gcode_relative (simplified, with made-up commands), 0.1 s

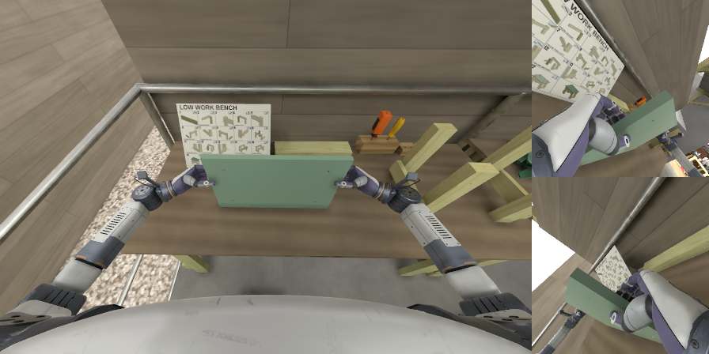R 501 -241 197, -14 99 0, 99 14 -1, 26, tips 15 26 124, 21 67 125, 4 68 125, -12 68 122, -27 70 110. L 508 182 193, -16 -99 0, -99 16 0, 27, tips 15 -26 124, 21 -68 126, 4 -68 125, -13 -68 121, -27 -70 109. Base. Head 0 52. Camera 125 0 686, 62 0 -79, 0 -100 0

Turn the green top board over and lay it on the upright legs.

T1 G91 G1 X-0.6 Y0.5 Z-11.4 A0.1 B0.2 C-2.2 S26.4
T2 G91 G1 X0.3 Y0.4 Z-10.8 A0.0 B-0.1 C2.3 S26.5
